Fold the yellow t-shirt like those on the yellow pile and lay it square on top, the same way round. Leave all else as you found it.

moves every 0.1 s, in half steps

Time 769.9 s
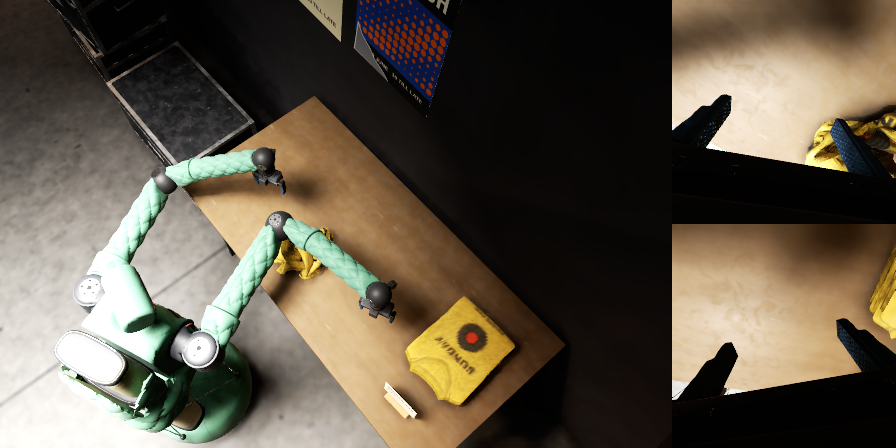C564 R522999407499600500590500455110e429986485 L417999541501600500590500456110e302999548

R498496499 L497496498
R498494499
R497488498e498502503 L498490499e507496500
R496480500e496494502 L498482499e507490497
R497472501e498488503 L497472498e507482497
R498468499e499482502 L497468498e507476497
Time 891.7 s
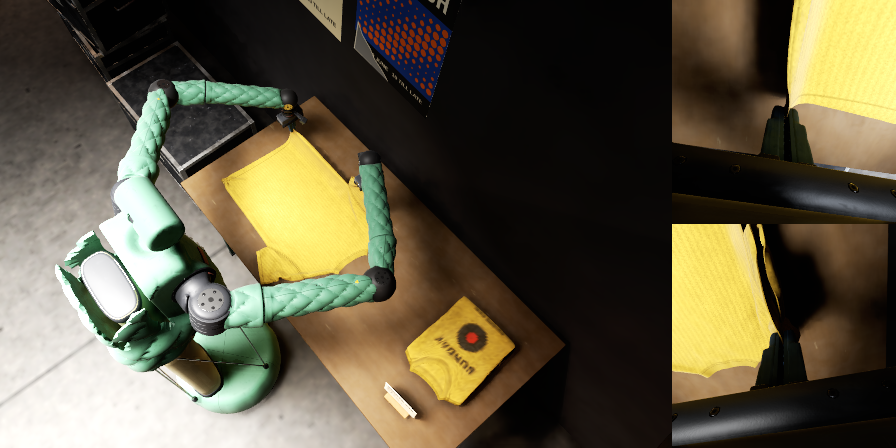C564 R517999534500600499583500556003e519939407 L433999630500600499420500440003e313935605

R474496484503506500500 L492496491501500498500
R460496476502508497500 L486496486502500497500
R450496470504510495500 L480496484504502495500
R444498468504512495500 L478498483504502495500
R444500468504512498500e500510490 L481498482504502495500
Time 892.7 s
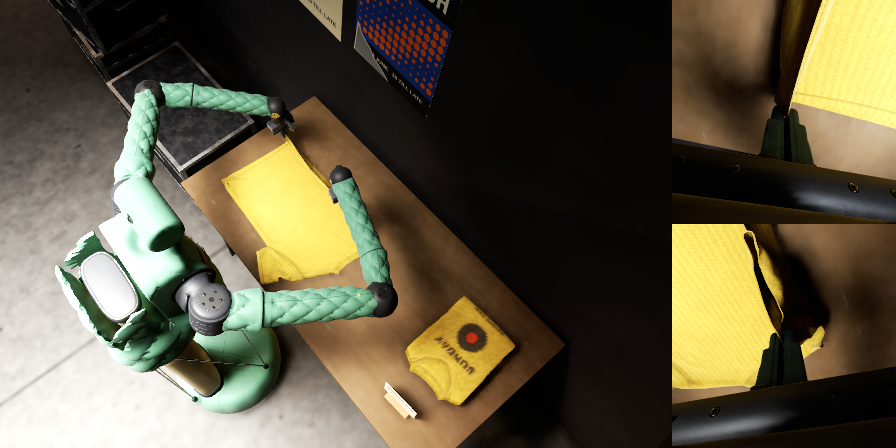C564 R493999521507600506591491540003e520943394 L424999623508600505420510441003e300935605

R454522468507510495500 L486506486505500494500
R455526470507510495500 L484508488505500494500
R458530472507510495500 L484510488505500494500
R458532472507510495500e494524495 L484510488507500495500
R458532472507512495500 L483510489508500493500
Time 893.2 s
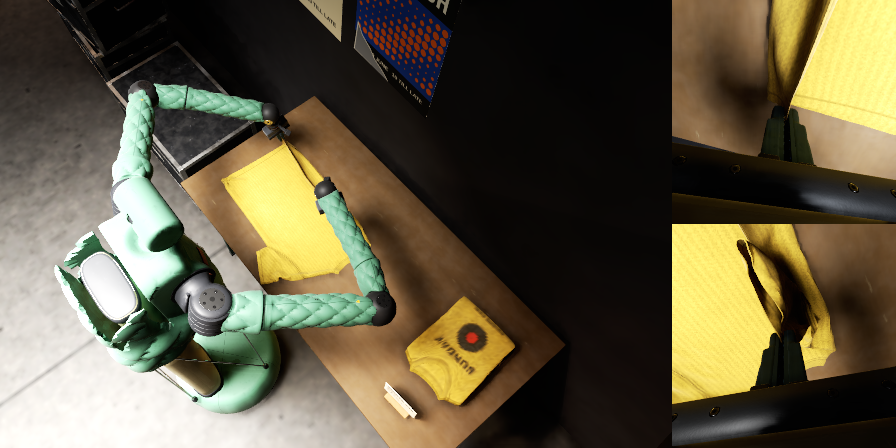C564 R482999513513599511594484530003e519949389 L420999620513599510420517442003e294935604

R460534473508512493500 L483510489506500492500
R461538475508508493500 L486512489506500492500
R466540475508508493500 L486514489506500492500
R469544475508508493500 L486514489507502491500
R469544478509508495500 L487512490507500491500
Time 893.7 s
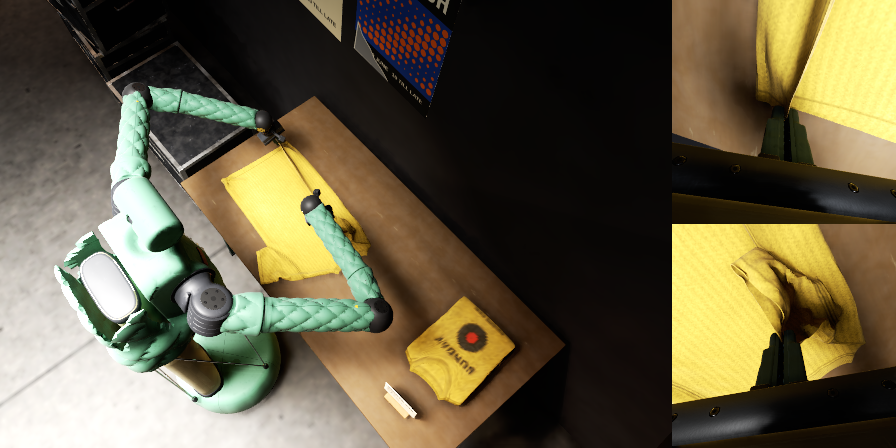C564 R473999508519597516595478521003e517957386 L417999618519597515422524443003e288936603

R469544478511508493500 L487512487507500491500
R469544478509508492500 L488512486507500491500
R470544476509508492500e487532497 L489512488507500491500
R472546480509506492500 L489514488507500491500
R472546480510504490500 L487516490509500489500
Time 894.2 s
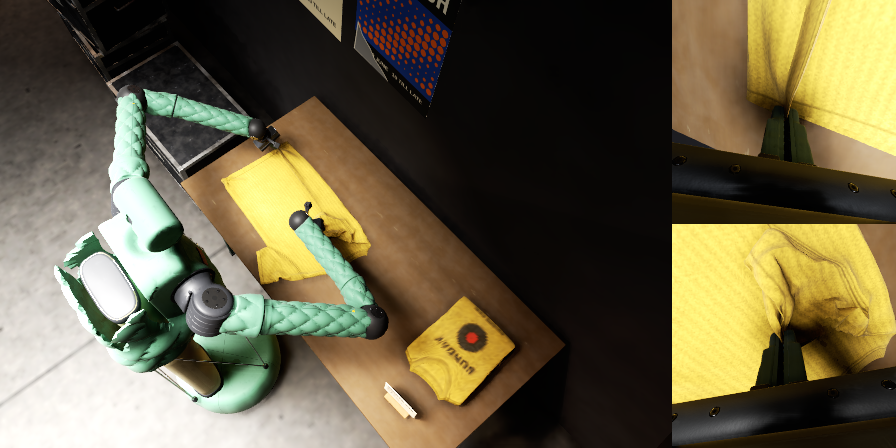C564 R464999502528593523594469511003e514966383 L413999615528593522424536445003e283938601

R477538484509504492500 L489514491507500491500
R484526488507504495500 L492510491505500494500
R491512493
L500498497501500498500
hold
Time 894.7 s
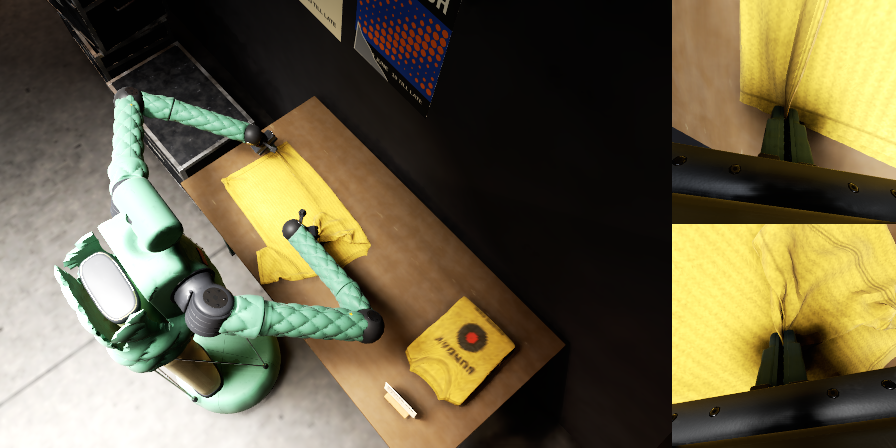C564 R461999500532591526593465508003e511972382 L412999614533591526426542447003e280939600

R501498498
hold
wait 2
R500498497 L498498499
hold
hold
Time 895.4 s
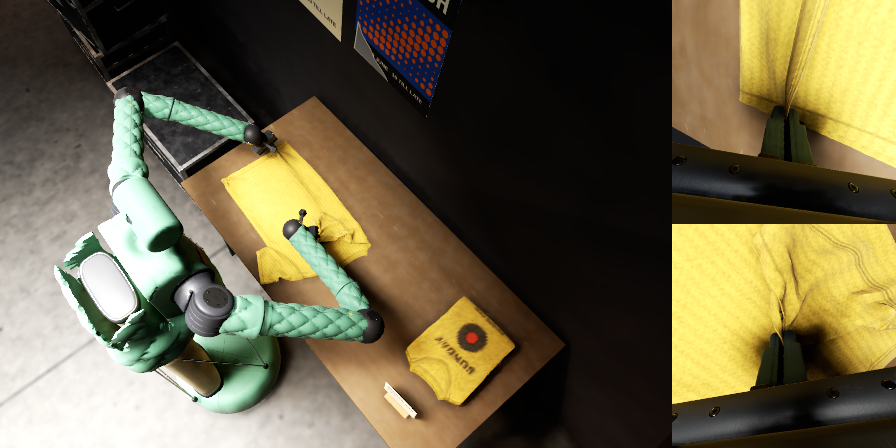C564 R461999500532591526593465508003e511972382 L412999614533591526426542447003e280939600

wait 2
R500504497 L506502502
R500510497 L511508506
R500510497
hold
L500496497
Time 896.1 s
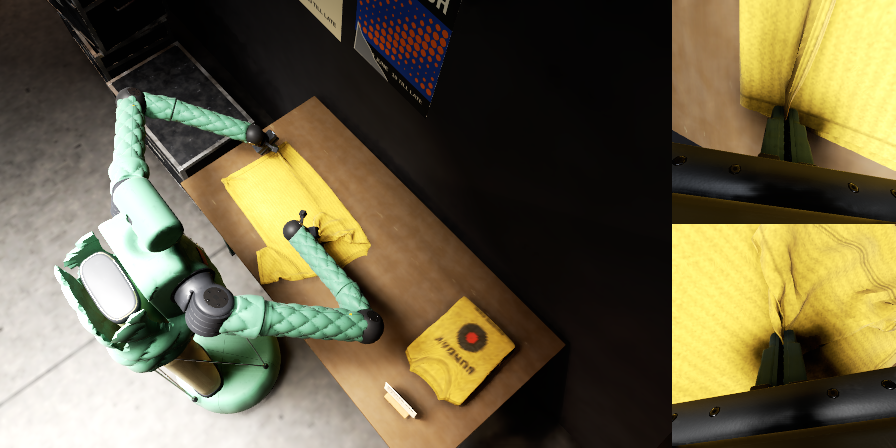C564 R461999500532591526593465508003e510973382 L413999615533591526426541447003e282940600

R497496498
hold
hold
hold
R500498497501500498517 L500496497502500501517
L500496497
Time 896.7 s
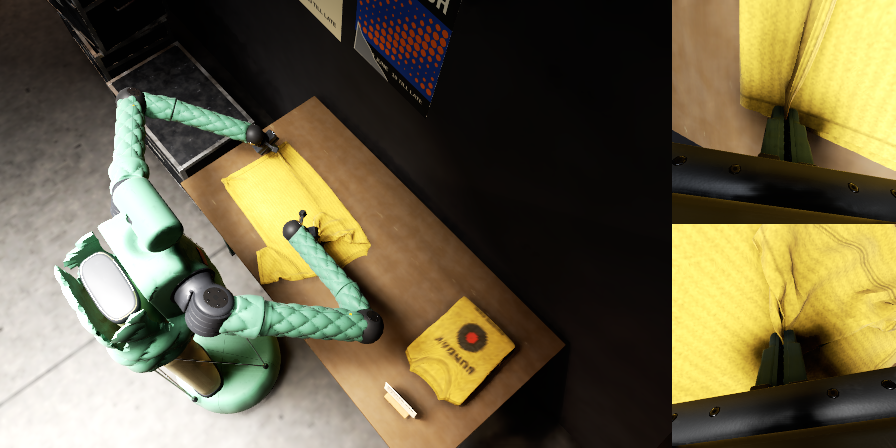C564 R461999500532591526593465508003e510973382 L413999615533591526426542447003e282940600

hold
hold
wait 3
R497490495 L498490496
R493482492 L495480493
R492472491 L490470490
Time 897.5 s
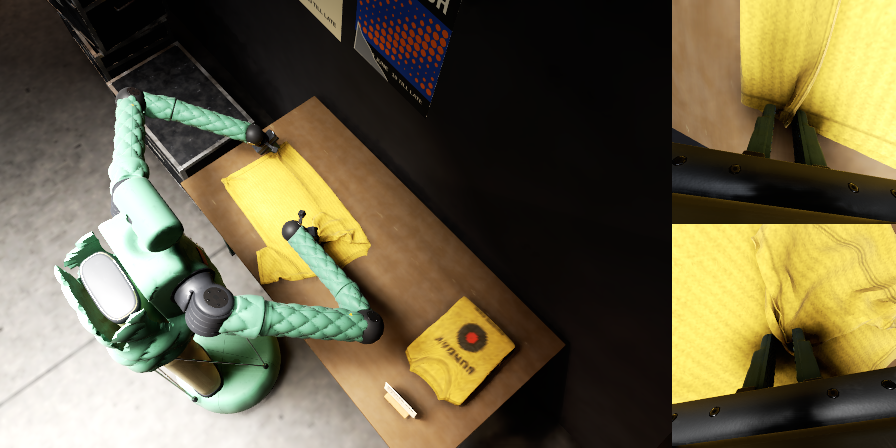C564 R460999500533591526593464508020e511973381 L413999615532591526426541447020e281939600

R490466490e508484506 L489466488
R489462488 L486462489
R490464487 L487462487
R492470488 L489468488
R493478492 L492474491e503490502
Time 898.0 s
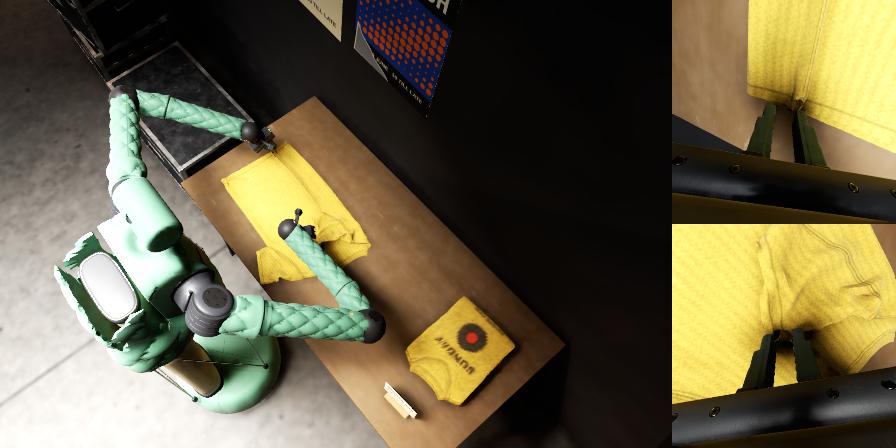C564 R458999497533591527593464508020e512969381 L410999613532591526426542447020e276936600

R497488495
L500494497
hold
hold
R486492486498500503518 L483490486498500503525
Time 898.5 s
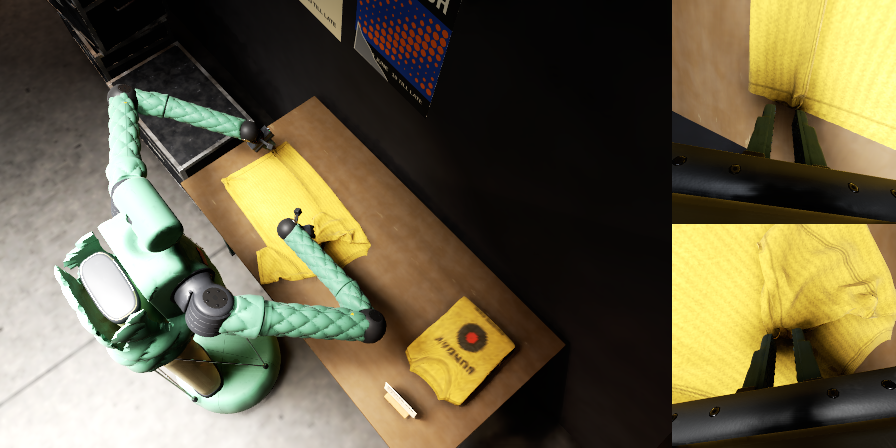C564 R457999497533591526593464508020e512969381 L409999612532591526426541447020e276934600

R471486475495498506500 L464484474495500506500
R454480461491498511500 L446476459493500509500
R445476451489498514500e502494501 L433474449490500513500
R438474446488498516500 L425472446488500516500
R440476447486498514500 L429474448486500517500
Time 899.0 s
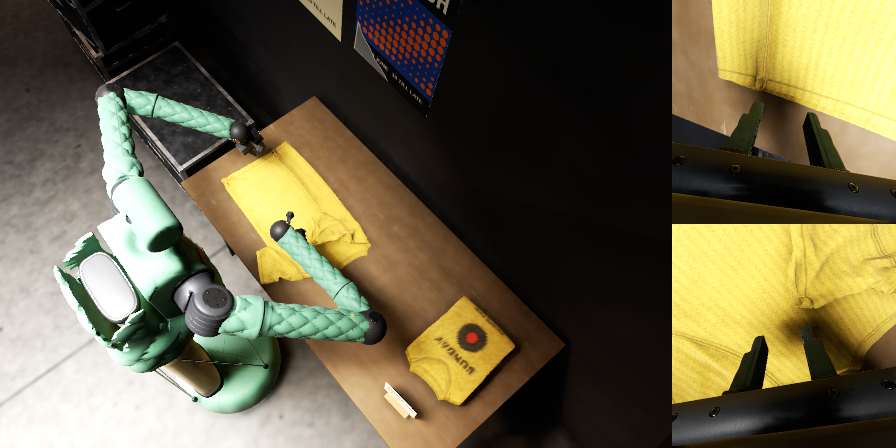C564 R447999488524595521596473511038e513968379 L397999603525595520423532445045e265929597

R437482445486496514500 L429478448486500517500
R432488444486496514500 L427482447488500516500
R431496442488496516500e492516501 L424492445489500514500
R429502441489496514500e490518503 L422500441489500514500
R431508442491496511500e486524502 L425508443490500513500
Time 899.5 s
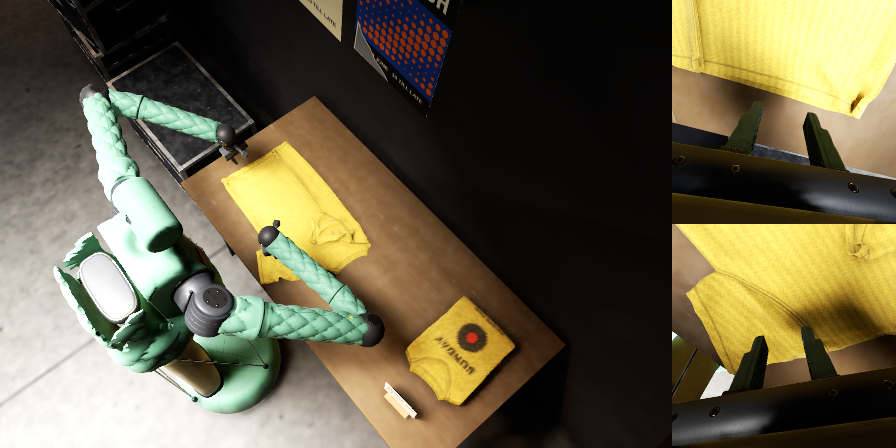C564 R428999472510599509598489517038e511972379 L375999588511599509420514442045e253925592

R428512443491496511500e483530502 L427514447491500511500
R428516440490496510500e482534501 L427518447491500511500
R434518442490496510500e483532499 L430518450491500511500
R445516451493498509500 L442514457493500509500
R459510462495498506500 L458510469494500508500
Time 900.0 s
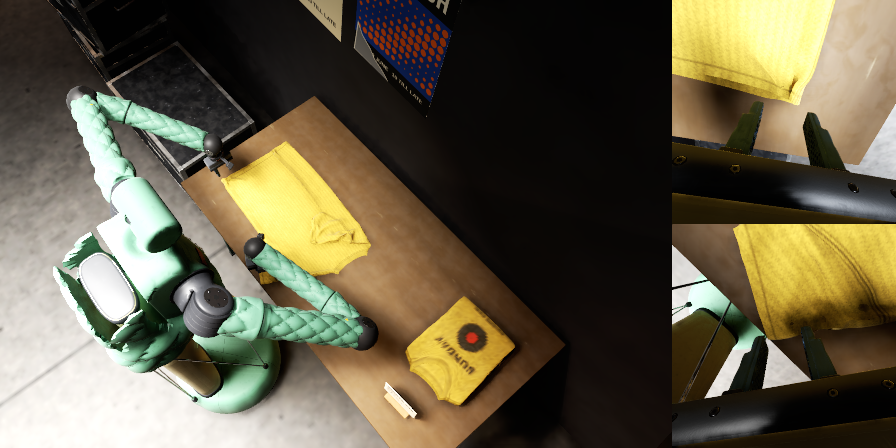C564 R410999458501600501598499521038e506981378 L357999576502600501419502441045e244922588

R478504480 L478504483
R493502492499500502500
hold
hold
R498504499500500500493 L499502494500500500495
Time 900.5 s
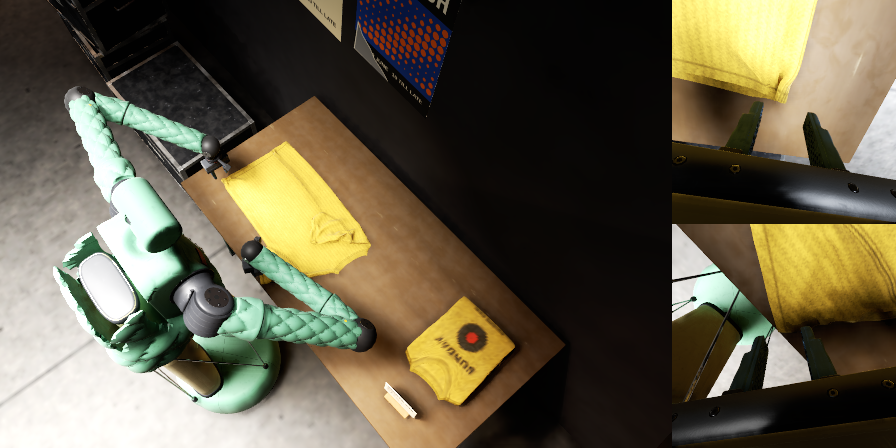C564 R408999456500600500598500521038e505983377 L355999574500600500419499441045e243921587

R497512498 L498510493
R496520499 L496520492
R496524502 L496526492
R496526502 L497528490
R496528502500502500500 L496528492
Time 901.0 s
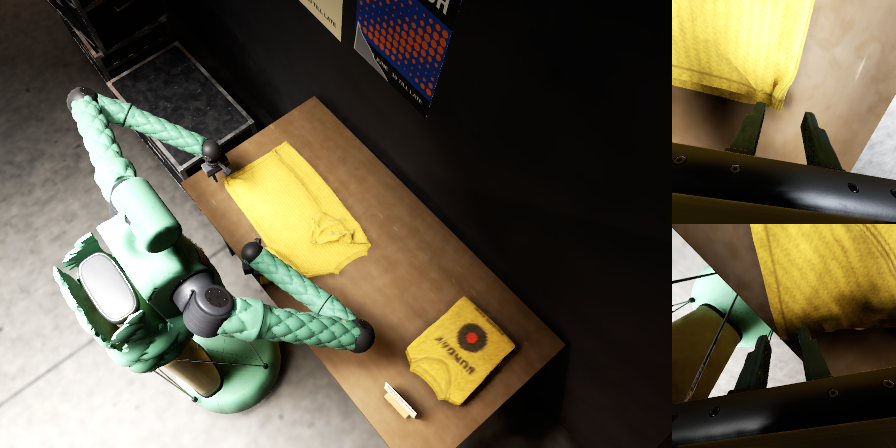C564 R407999457500600499598500521031e503985377 L354999573500600499419499441040e245923588

R496528502 L496528492
R496528502 L496528492
R498530499 L496530492
R500530497e498504499 L498528493
R500524497 L501522496
